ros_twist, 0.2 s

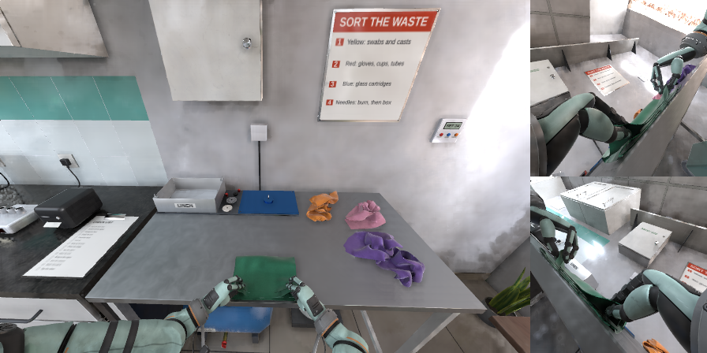R 420 -65 26, 70 47 -54, 44 31 84, 0, tips 12 30 105, 17 41 105, 3 43 106. L 416 88 25, 58 -60 -55, -38 40 -83, 0, tips 13 -30 106, 18 -42 105, 4 -42 106. Base. Head 2 27. Camera 107 3 599, 87 2 -50, 3 -100 0

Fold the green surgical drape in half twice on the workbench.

right_twist: {linear: {x: 0.001, y: -0.001, z: 0.014}, angular: {x: 0.00, y: 0.00, z: 0.00}}
right_gripper: {position: 0.001}
right_thumb: {thumb_x: -0.004, thumb_y: -0.055, thumb_z: 0.019}
right_index: {index_x: 0.003, index_y: 0.056, index_z: 0.013}
right_middle: {middle_x: 0.001, middle_y: 0.035, middle_z: 0.008}
left_twist: {linear: {x: 0.004, y: -0.006, z: 0.013}, angular: {x: 0.00, y: 0.00, z: 0.00}}
left_gripper: {position: 0.000}
left_thumb: {thumb_x: -0.005, thumb_y: 0.059, thumb_z: 0.020}
left_index: {index_x: 0.001, index_y: -0.054, index_z: 0.015}
left_middle: {middle_x: 0.000, middle_y: -0.033, middle_z: 0.006}
cmd_vel: {linear: {x: 0.000, y: 0.000}, angular: {z: 0.00}}
head: {pan: 0.00, tilt: 0.00}
